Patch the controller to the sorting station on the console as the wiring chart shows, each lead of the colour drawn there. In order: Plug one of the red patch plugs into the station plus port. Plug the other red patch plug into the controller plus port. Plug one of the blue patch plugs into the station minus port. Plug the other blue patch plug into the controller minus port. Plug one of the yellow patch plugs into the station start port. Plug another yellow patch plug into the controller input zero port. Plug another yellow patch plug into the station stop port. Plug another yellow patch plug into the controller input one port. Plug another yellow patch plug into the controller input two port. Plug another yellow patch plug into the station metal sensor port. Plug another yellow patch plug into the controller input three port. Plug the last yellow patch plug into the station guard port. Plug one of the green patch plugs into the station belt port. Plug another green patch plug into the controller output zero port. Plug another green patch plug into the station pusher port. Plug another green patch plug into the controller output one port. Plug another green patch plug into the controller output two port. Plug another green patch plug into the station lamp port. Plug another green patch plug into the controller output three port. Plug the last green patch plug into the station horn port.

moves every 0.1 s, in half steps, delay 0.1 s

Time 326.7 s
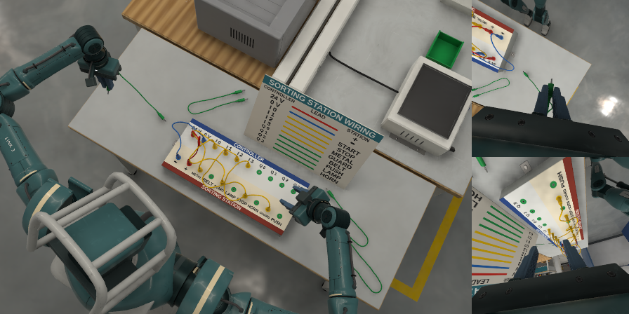C574 R543823314454577545429499429049e561767215 L402804398498599488405502530010e343754358

L498404489525524490500
L501404487524524488500
L501406485525524486500
L500406483523524485500
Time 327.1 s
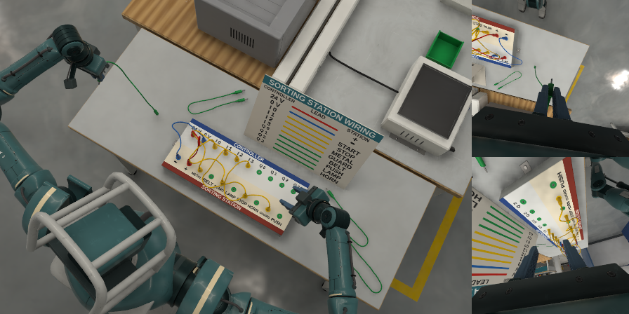C574 R543824314454577545429499429049e561767216 L401780395508599509413502550010e336752352

L501406481521524484500e483486478
L499404480522524483500
L499404480522522483500
L500412483519520484500
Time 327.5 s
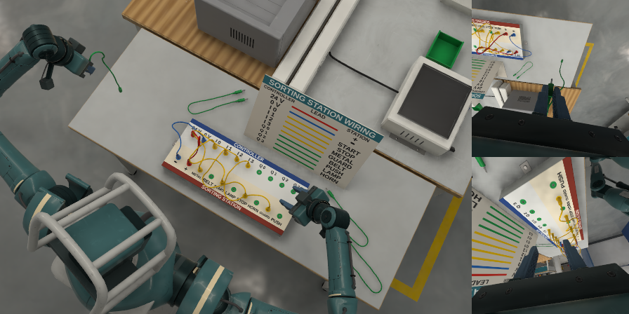C574 R543824314454577545429499429049e561768215 L401762391521595522423502563010e333750348

L501424487516518487500
L501446492511514489500
L502466494507510492500
L501484498
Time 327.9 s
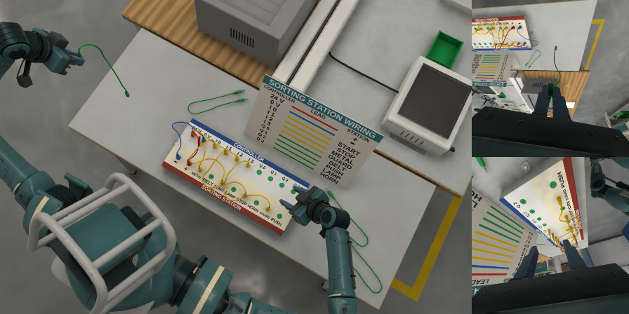C574 R543823313454577545429499429049e561768215 L401745387533589530432501573010e332748347

hold
hold
L500502500
hold
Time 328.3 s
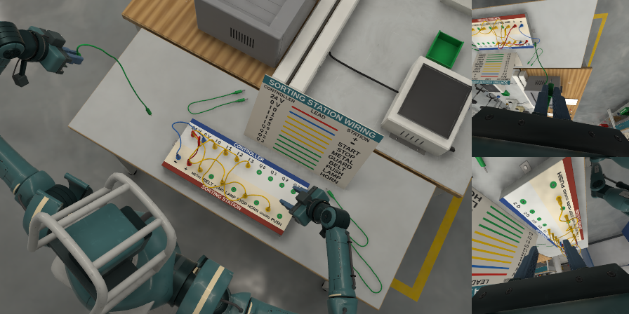C574 R543823314454577545429499429049e561768215 L401743387536588531434501575010e332747347

hold
hold
hold
hold
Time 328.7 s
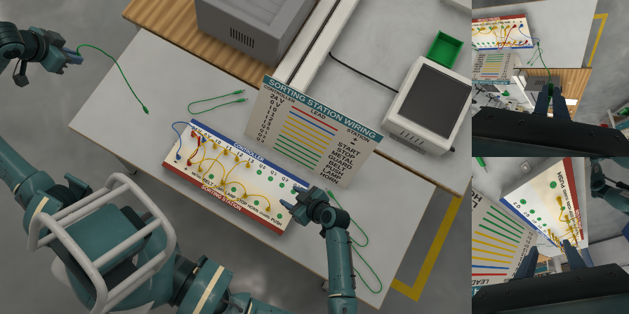C574 R543823314454577545429499429049e561768215 L401743387535588530433501575010e332748347

hold
hold
L501500498
L504500495
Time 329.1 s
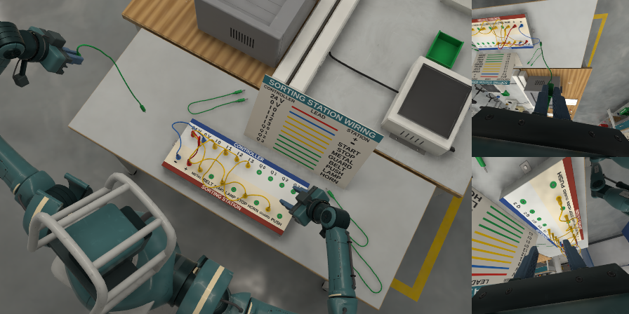C574 R543823314454577545429499429049e561768215 L401744387535588530433501575010e332748347

L505498493
L505498491
L509498488500502500500
L512498485
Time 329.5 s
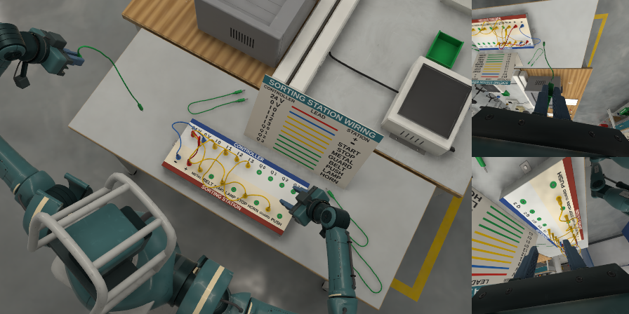C574 R543823314454577545429499429049e561768215 L402743386535588531433501575010e332747347

L515496482
L519494477500502500500
L526494471
L532494465501504498500
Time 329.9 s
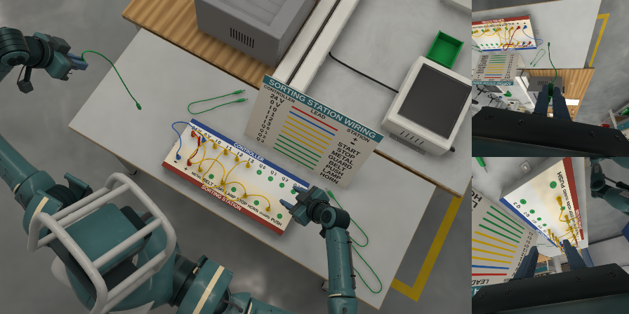C574 R543823314454577545429499429049e561768215 L405743382536588530434501575010e334746348

L537492458e510480502
L540492455500504500500e512474502
L544492451500506500500
L548492447501506498500
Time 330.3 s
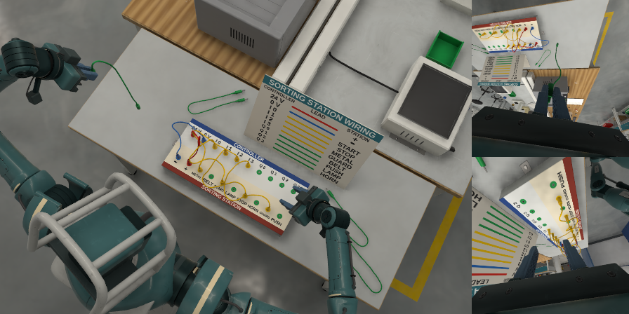C574 R543823314454577545429499429049e561768215 L413741374537588530436501577010e336742348

L554492443501506498500
L557492440
L559494439501506498500
L564494439501506498500e541458505
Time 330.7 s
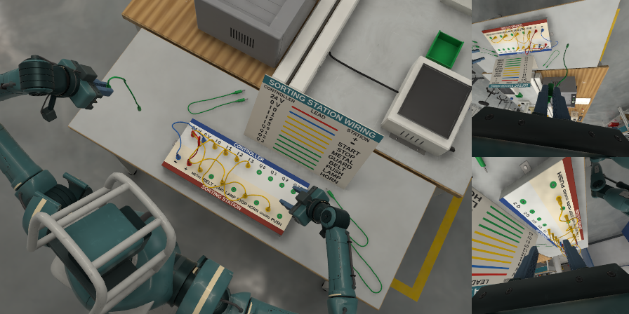C574 R543823314454577545429499429049e561768215 L425739362538588529439500579010e342735351

L568494440499506497500e548452503
L573494444501506498500e556452504
L574498447501508498500e561456504
L575500449501508498500e562460500
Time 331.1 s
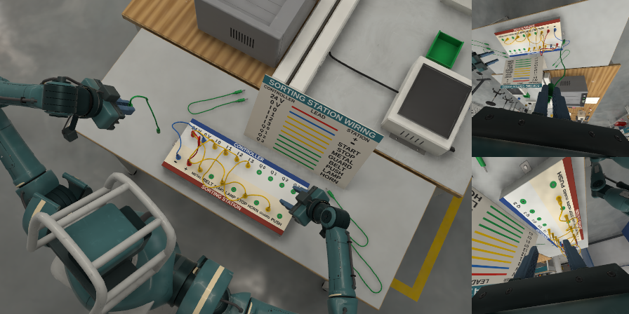C574 R543823314454577545429499429049e561768215 L440738349540587528442500582010e353725352

L574500451501506498500e565462499
L575502454501506498500e570464496
L576502456499506497500e570466495
L577504461501506498500e571470493
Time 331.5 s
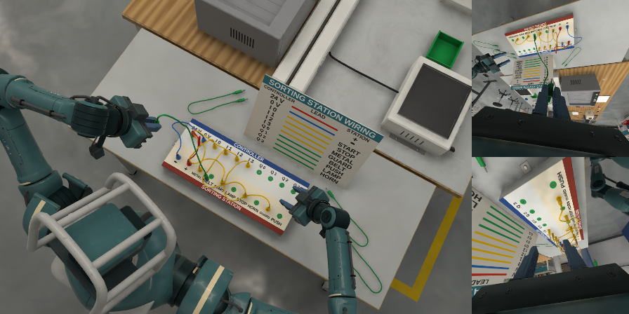C574 R543823313454577545429499429049e561768215 L458739337542587526447500585010e372714352

L577504465501506498500e573474489
L579504466501506498500e571480486
L580506470501506498500e571484486
L578506476501506498500e567490487
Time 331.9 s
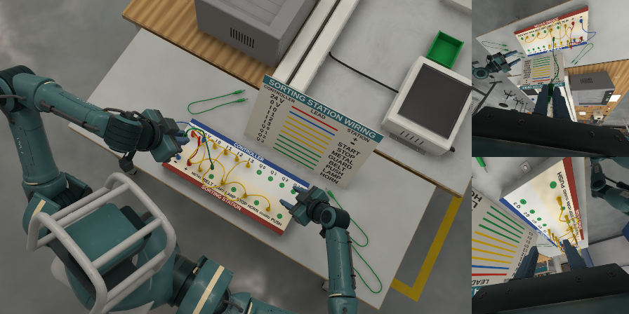C574 R543824314454577545429499429049e561768215 L475739330544586525451500587010e388710349

L574506481501506498500e565494486
L571508482501506498500e561496485
L564508484
L558506488501504498500
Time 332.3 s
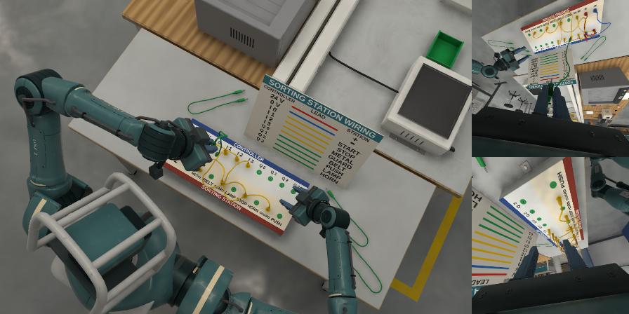C574 R543823314454577545429499429049e561768215 L490741326545586523454500589010e399709347

L554504493501504498500
L546504496500504500500
L538504495
L532504495501502498500
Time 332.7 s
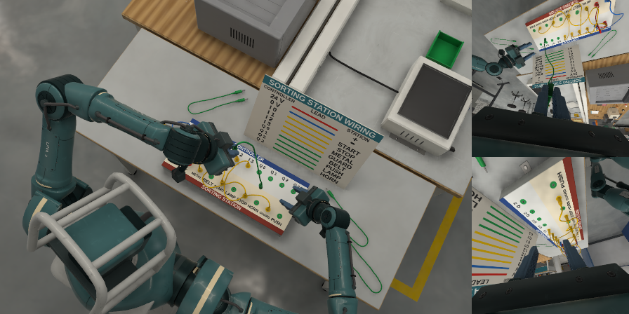C574 R543824314454577545429499429049e561768215 L503742324546586522457500590010e411710343

L527502495
L520502497498502499500
L514502497
L510500497
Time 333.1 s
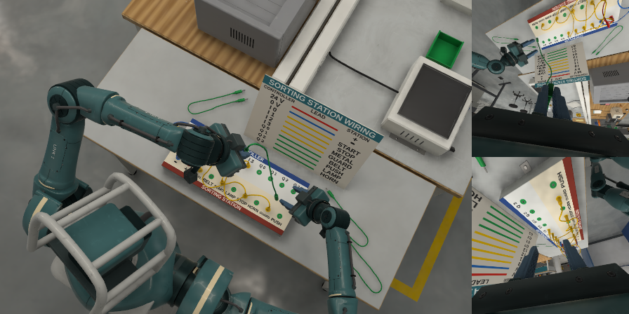C574 R543823313454577545429499429049e561768215 L508743323546586521458501591010e415710342

L507500498
hold
L503500499
L503500499
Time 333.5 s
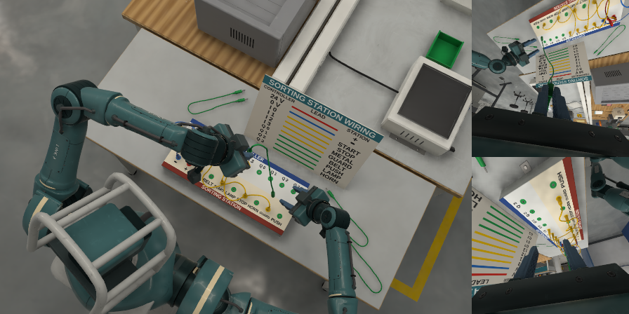C574 R543823313454577545429499429049e561768215 L509743323547586521458501591010e416711342

hold
hold
hold
hold
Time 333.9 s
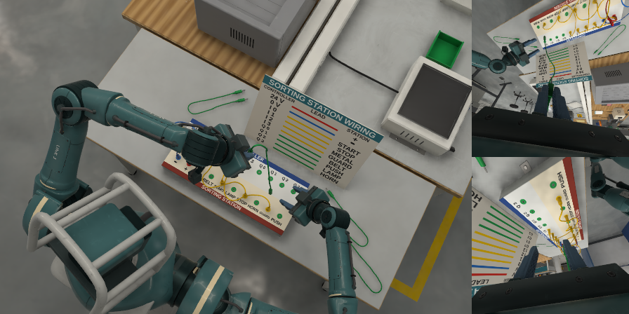C574 R543823313454577545429499429049e561768215 L510743323547586521458501591010e417711342

hold
hold
hold
hold
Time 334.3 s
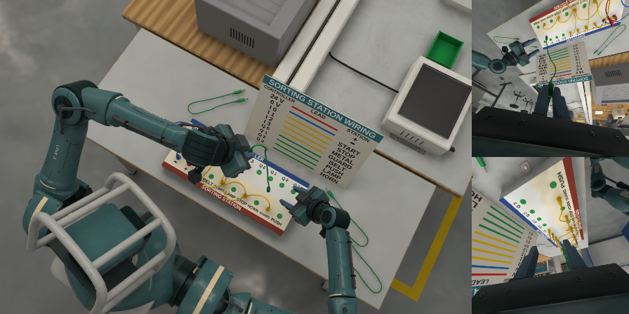C574 R543823314454577545429499429049e561768215 L510743323547586521458501591010e417711342

hold
hold
hold
hold
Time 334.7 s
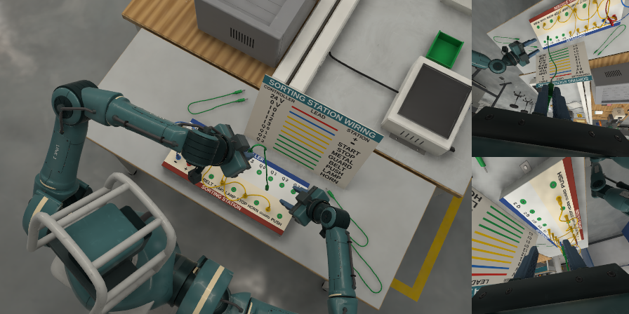C574 R543823314454577545429499429049e561768215 L510743323547586521458501591010e417711342

hold
hold
hold
hold
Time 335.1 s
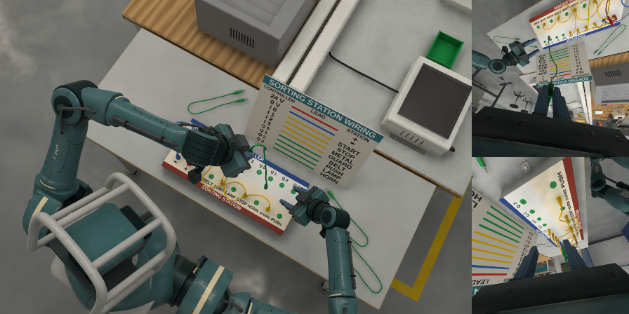C574 R543823314454577545429499429049e561768215 L509743323547586521458501591010e417711342

hold
hold
hold
hold
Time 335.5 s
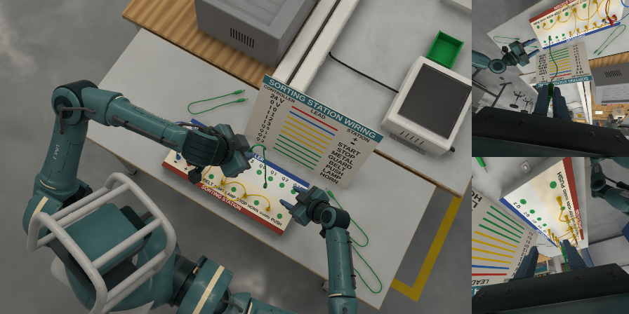C574 R543823314454577545429499429049e561768215 L509743323547586521458501591010e417711342

hold
hold
hold
hold
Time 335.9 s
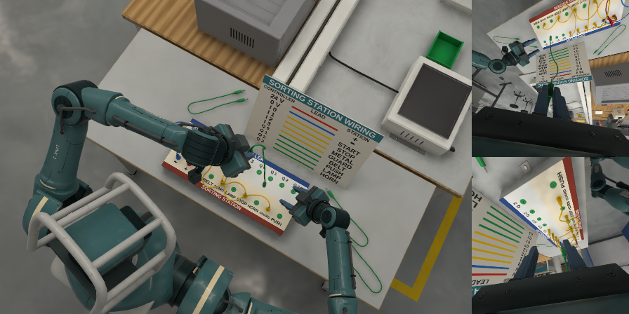C574 R543823314454577545429499429049e561768215 L509743323547586521458501591010e417711342

hold
hold
hold
hold
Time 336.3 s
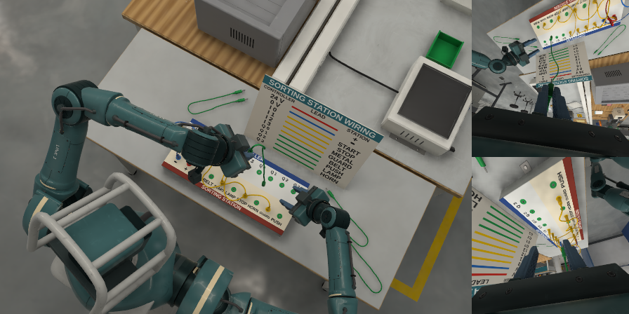C574 R543823314454577545429499429049e561768215 L509743323547586521458501591010e417711342

hold
hold
hold
hold
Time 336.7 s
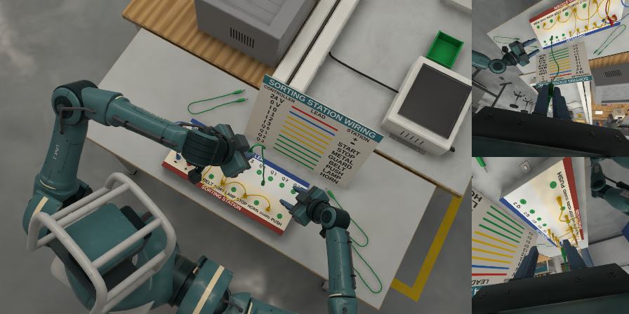C574 R543823314454577545429499429049e561768215 L509743323547586521458501591010e417711342

hold
hold
hold
hold
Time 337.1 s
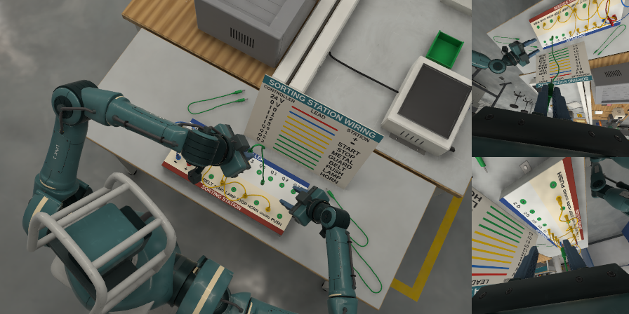C574 R543823314454577545429499429049e561768215 L509743323547586521458501591010e417711342

hold
hold
hold
hold
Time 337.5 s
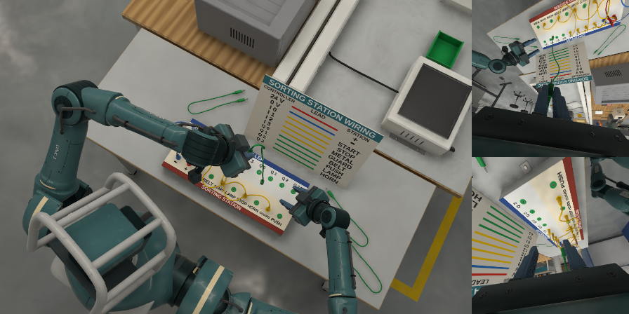C574 R543823314454577545429499429049e561768215 L509743323547586521458501591010e417711342

hold
hold
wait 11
R495502502500498500484
R487504506
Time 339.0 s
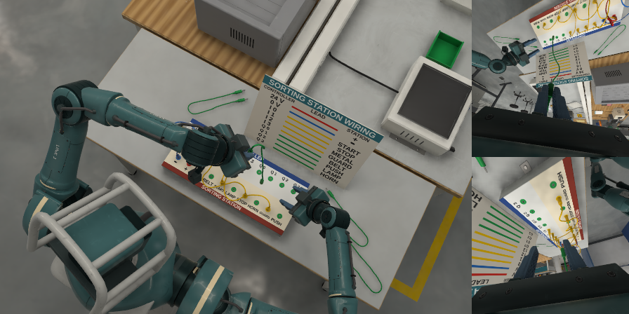C574 R543823314454577545429499429049e561768215 L509743323547586521458501591010e417711342

R476504512500496500500
R466506517498494499500
R462508520499494497500
R460508521501492498500
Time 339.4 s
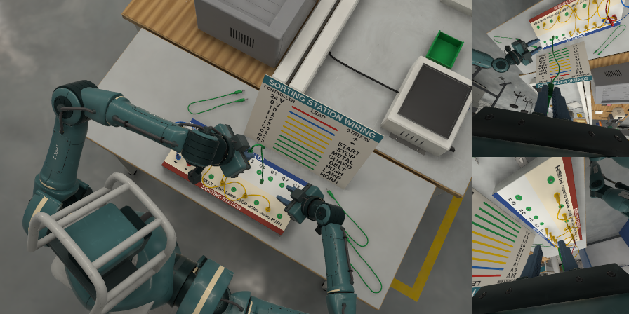C574 R537825316453577543432499427033e562769220 L509743323547586521458501591010e417711342

R459508523500492500500
R461508524500494500500
R464506523500496500500
R469502520
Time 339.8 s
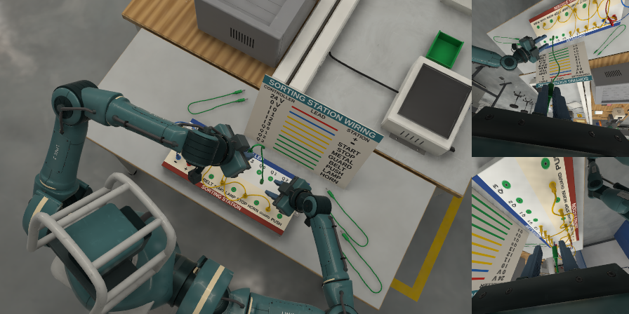C574 R528827321451577541436500424033e563770227 L510743323547586521458501591010e417711342

R473500520
R478500517
R486500514
R490500509
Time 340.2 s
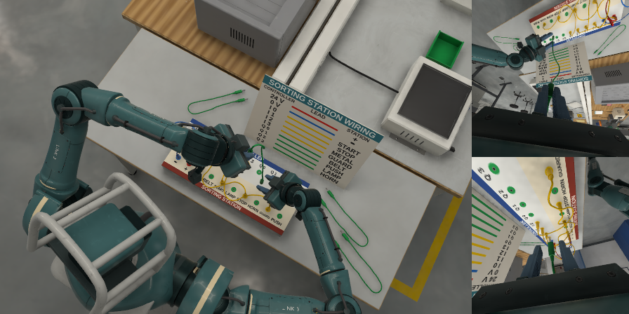C574 R523827325451577540436500423033e564771230 L509743323547586521458501591010e417711342

hold
hold
hold
hold
hold
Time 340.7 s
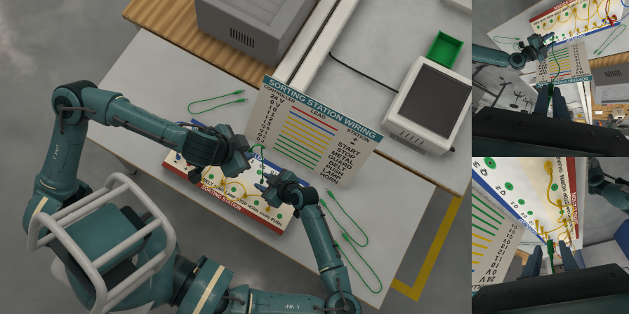C574 R522827326451577540436500423033e564771232 L509743323547586521458501591010e417711342

R502500501
hold
hold
hold
R500500500498500499467
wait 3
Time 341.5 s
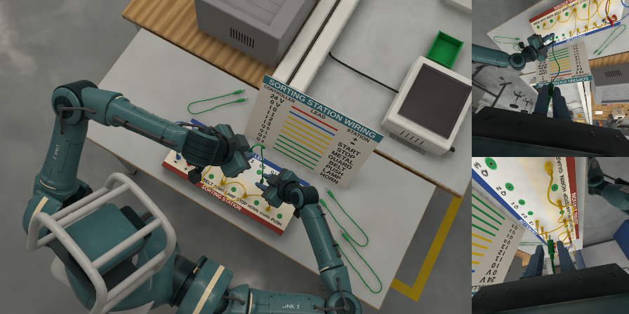C574 R522827326451578540436499423022e564771232 L509743323547586521458501591010e417711342

hold
hold
hold
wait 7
L498508499
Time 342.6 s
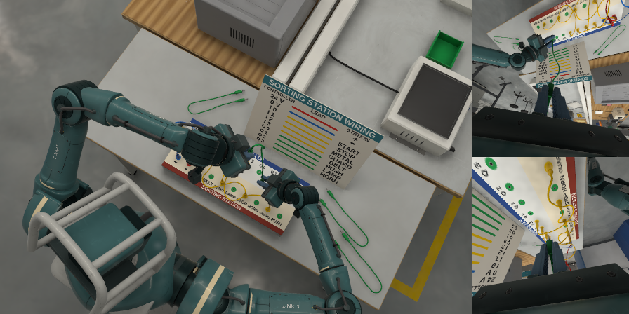C574 R522827326452578540436499423010e564771232 L509743323547586521458501591010e417711342

L494516500e490498503
L489528502
L486540503501498498500
R501502503502498501500 L483554504501496498500
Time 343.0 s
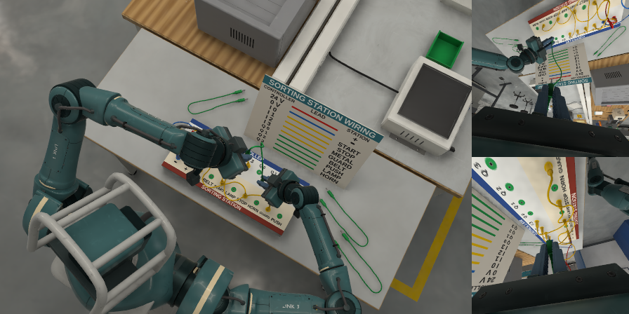C574 R522827326451578540436499423010e564771232 L508748323547586521458501591010e415711343

R506506507502496501500 L481564504500496500500
R511512511500494500500 L477570504500496500500
R513518516500492500500e502502524 L475572503500496500500e486508514
R518522520500490500500 L473574505500496500500
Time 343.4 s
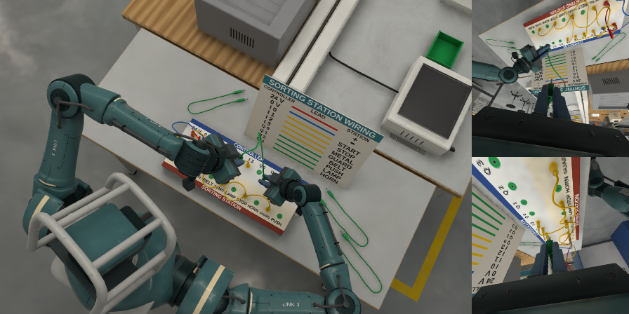C574 R524829328449577538439499420010e564772235 L503764324547585523454501589010e412714348

R523524524502488501500 L473572505500496500500
R519526524502488501500 L474572505500496500500
R510530525500488500500 L475570503500496500500
R501530526500488500500 L476568502500496500500e503508508
